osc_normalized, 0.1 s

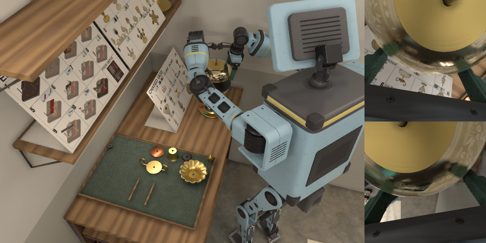R 524 -37 282, 7 13 -99, 88 -47 0, 110. L 593 96 282, -7 -14 -99, -89 46 0, 110. Base. Camera -439 818 1274, 58 -34 -74, -51 -86 -1

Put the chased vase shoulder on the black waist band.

[0.000, 0.002, -0.016, 0.000, 0.000, 0.000, -0.99, 0.000, 0.001, -0.014, 0.000, 0.000, 0.000, -0.99, 0.000, 0.000, 0.000]
